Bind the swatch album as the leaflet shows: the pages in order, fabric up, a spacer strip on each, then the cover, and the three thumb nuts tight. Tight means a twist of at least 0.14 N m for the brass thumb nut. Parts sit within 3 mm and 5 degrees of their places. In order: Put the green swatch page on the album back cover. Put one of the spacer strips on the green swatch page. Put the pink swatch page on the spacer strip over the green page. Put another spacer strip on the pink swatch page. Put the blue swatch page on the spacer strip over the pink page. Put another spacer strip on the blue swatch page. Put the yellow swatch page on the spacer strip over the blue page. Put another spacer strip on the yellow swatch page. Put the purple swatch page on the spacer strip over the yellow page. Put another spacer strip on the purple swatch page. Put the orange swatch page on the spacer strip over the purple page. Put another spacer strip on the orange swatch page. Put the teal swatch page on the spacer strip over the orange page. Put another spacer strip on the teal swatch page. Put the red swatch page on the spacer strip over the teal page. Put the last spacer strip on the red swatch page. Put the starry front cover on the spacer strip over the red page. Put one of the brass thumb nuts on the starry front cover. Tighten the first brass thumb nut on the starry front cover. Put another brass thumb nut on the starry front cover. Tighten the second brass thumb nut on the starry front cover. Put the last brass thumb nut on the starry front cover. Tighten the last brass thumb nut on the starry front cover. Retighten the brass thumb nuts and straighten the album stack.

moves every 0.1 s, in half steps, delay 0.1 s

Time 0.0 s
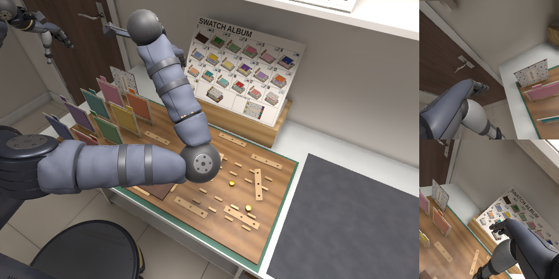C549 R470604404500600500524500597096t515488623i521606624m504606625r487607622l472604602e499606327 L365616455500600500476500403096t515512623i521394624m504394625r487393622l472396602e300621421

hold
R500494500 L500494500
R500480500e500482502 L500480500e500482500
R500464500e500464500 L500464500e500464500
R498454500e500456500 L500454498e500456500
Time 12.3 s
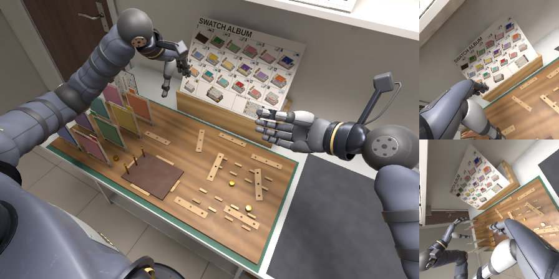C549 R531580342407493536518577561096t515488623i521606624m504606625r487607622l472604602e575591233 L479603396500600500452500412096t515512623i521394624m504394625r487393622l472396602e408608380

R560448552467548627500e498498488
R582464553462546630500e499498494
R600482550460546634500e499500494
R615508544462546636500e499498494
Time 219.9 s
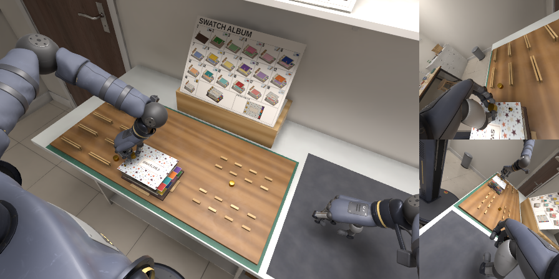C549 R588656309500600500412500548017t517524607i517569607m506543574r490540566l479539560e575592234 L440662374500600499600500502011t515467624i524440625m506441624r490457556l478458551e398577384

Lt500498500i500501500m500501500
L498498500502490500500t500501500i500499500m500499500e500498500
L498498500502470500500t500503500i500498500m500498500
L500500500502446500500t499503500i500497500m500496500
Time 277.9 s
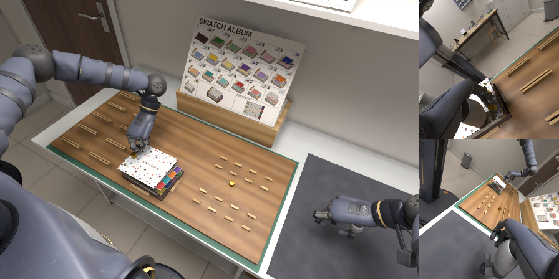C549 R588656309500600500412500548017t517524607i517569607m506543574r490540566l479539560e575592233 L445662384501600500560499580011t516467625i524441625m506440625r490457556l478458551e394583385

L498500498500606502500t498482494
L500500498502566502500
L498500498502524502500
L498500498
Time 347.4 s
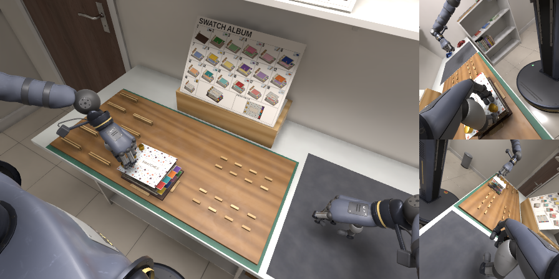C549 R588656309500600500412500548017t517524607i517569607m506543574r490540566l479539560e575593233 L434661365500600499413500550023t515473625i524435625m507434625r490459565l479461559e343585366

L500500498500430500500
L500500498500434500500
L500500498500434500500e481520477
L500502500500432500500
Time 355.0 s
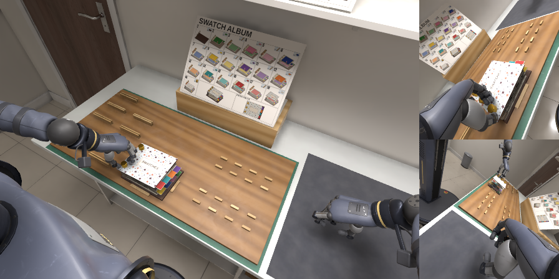C549 R588656309500600500412500548017t517524607i517569607m506543574r490540566l479539560e575592233 L434662364500600500416500446023t515472624i523434625m506434625r490459566l479461559e336592358

L502500500500484500500
L500500500500506500500t499500500i500505500m500504500
L498502500500534502500i500505500m500504501
L498502500500556502500i500505500m500504501
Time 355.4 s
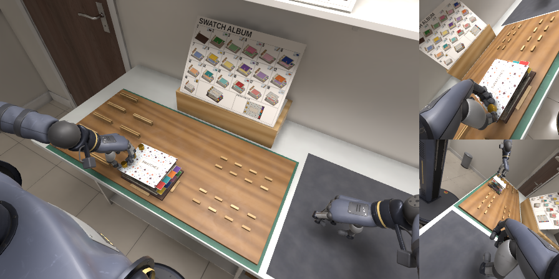C549 R588656309500600500412500548017t517524607i517569607m506543574r490540566l479539560e575592233 L434662364500600500418500442016t515470625i523440626m507439625r490459566l479461559e337593359

L500500500498564500500t500498500i500501500m499500500
L498500500498564500500t501492498i500503498m500502498e496480499
L498500500500566498500t501485496i499506497m500505497r500500497l500500498
L500498500500566498500t501483494i498509496m500508496l501500497
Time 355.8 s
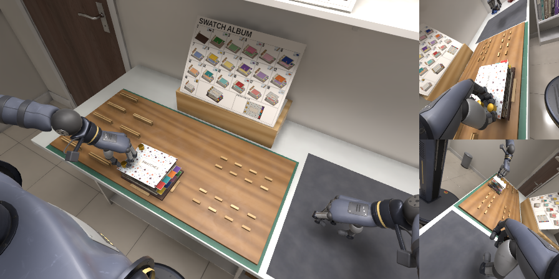C549 R588656309500600500412500548017t517524607i517569607m506543574r490540566l479539560e575592233 L434663364499600500401499486014t515469624i524440626m506440625r490459566l479461559e335589357

L502498500500568500500i498510497r500500497
L502498500500570500500r500500497l501499497
L500498498500574498500t500485495
L500498498500588500500r500500497l500500498
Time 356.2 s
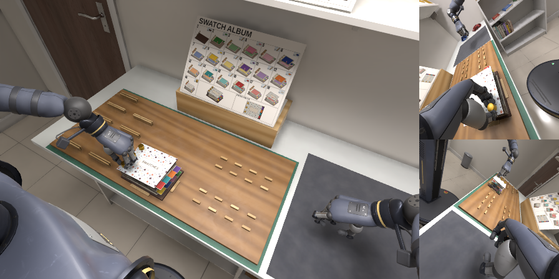C549 R588656309500600500412500548017t517524607i517569607m506543574r490540566l479539560e575592233 L434663365499600501407499536012t516467624i524441626m506441625r490460561l479461555e339588362

L500498498500604500500r500500497l500500498e571506554
L500498498498610500500
L500496498498612500500
L500498498500614502500r500499498l500499498e596504549
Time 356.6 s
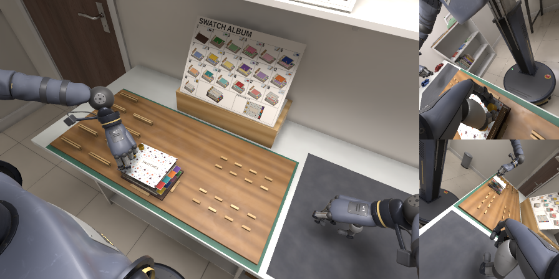C549 R588656309500600500412500548017t517524607i517569607m506543574r490540566l479539560e575592233 L434663364501600500467500594012t515468624i524441626m506441625r490460558l479460553e356590374

L500500498502614502500
L500498498502612500500e593498533
Re500504500 L500498498500612500500m500506498r499499499l500499499e589488526
L500500500502614502500e588482522
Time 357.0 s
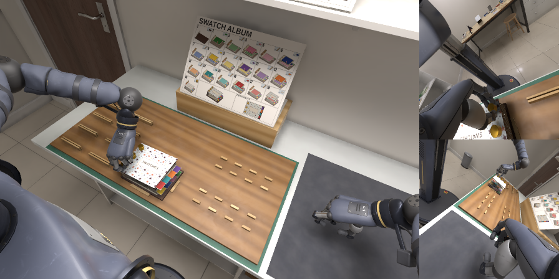C549 R588656309500600500412500548017t517524607i517569607m506543574r490540566l479539560e575592234 L434663364501600500539500592012t516468624i524441626m506441624r490459557l479459551e371590381

L498498500502614502500
L498498500502612500500r500498499l500499500e565484509
L498500500502612500500
L500498500502614500500e550468505
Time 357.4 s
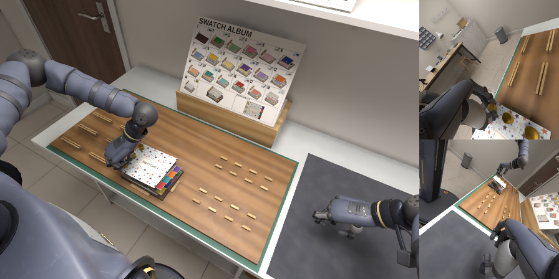C549 R588656309500600500412500548017t517524607i517569607m506543574r490540566l479539560e575592233 L434663364501600499595499532012t516468624i524441626m507441625r490457556l478458551e387587384

L500498500502598500500e542454502
L500498500502556500500
hold
L500498502500502500500
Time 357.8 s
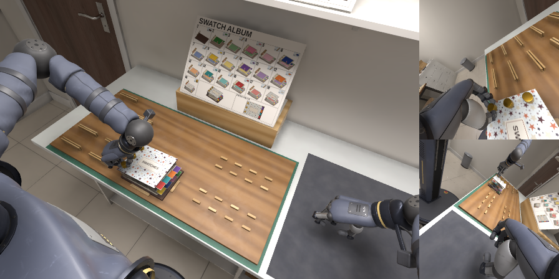C549 R588656309500600500412500548017t517524607i517569607m506543574r490540566l479539560e575592233 L434663364500600500597500476012t516468624i524441626m507441625r490457556l478458551e395580385

hold
hold
hold
L498500500500504500500t500486496
Lt500494499i499504499m500503499
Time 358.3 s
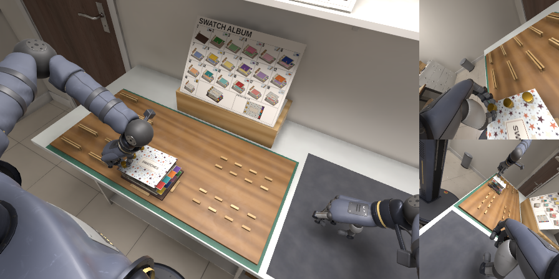C549 R588656309500600500412500548017t517524607i517569607m506543574r490540566l479539560e575592233 L434663364500600500597500476012t515468624i524441626m507441625r490457556l478458551e395580385

L498496500500490500500t500501500i500499500m500499500
L500494500500470500500t500501500i500498500m500498500
L500494500500446500500t500502500i500497500m500497500
L500498500500424500500t500503500i500496500m500496500
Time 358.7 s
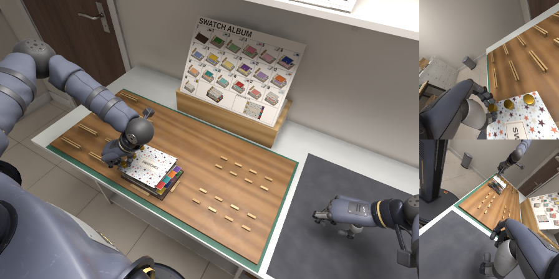C549 R588656309500600500412500548017t517524607i517569607m506543574r490540566l479539560e575592233 L434662365500600500599500484015t515470624i524440626m507439625r490457556l478458551e394581385

L500500500500408500500e468514500
L500500500500400500500i500496500m500497500r500501502l500501501
L498500498498398500500t500500499m500498500r500504504l501503503e448510495
L498500498498398498500t500499500r500501505l500502504
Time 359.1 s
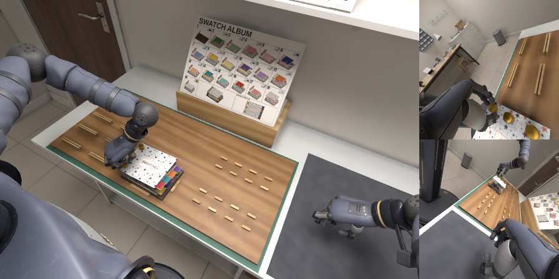C549 R588656309500600500412500548017t517524607i517569607m506543574r490540566l479539560e575592233 L434662364500600500583500556023t515473624i524435626m507435625r490457557l478458551e385584384

L500500500500396498500t500500501r500501503l501501506
L500500500500396500500t500500501r500499504e422506481
L498500500500398500500r500500504l501501504
L498500500500398498500l500500502e413496470
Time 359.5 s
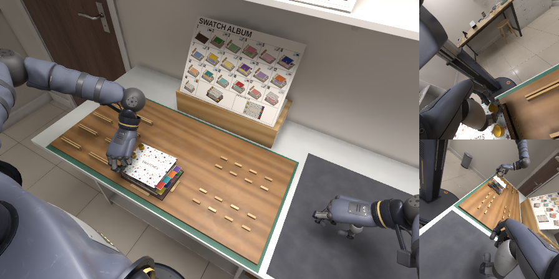C549 R588656309500600500412500548017t517524607i517569607m506543574r490540566l479539560e575592233 L434662364500600500519500598023t515472625i524434626m507434625r490459562l479460558e368586380

Re500502500 L498500498500396498500r500500502
L500498498500396498500l500500501
L500498500500396498500r500501501
L498502500500398500500r500501501
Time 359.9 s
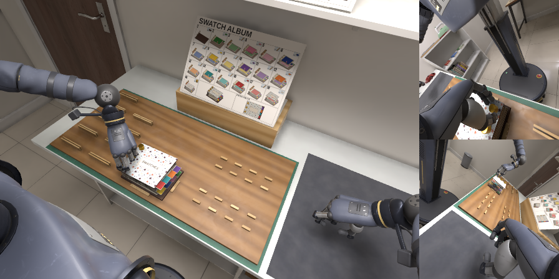C549 R588656309500600500412500548017t517524607i517569607m506543574r490540566l479539560e575592233 L434662364499600500444499583023t515472625i524434626m507434625r490459565l478461559e350585371

L500500498500408500500r500501501
L500500498502416498500
L500500498502422498500
L500498498500428500500
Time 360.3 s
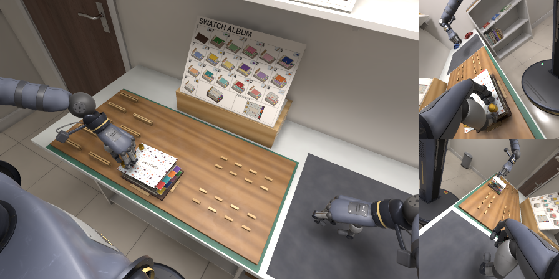C549 R588656309500600500412500548017t517524607i517569607m506543574r490540566l479539560e575592233 L434662365499600500407499536023t515472625i524434626m507434625r490460566l478461560e340585363

L500498498500432500500e477514475
L500502498500432500500
L500502500500432500500e488526484
L500502500500436498500
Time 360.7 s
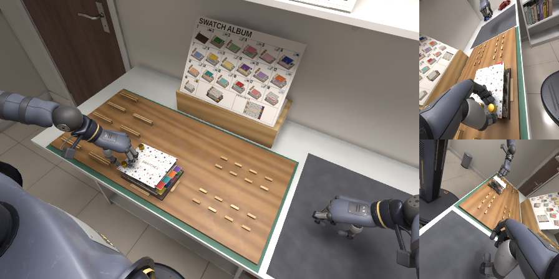C549 R588656309500600500412500548017t517524607i517569607m506543574r490540566l479539560e575593233 L434662364499600500401499485023t515472625i524434626m507434625r490460566l478461560e335587358

L500504500500448498500
L502500502502464500500
L502500502
L500502500500496500500
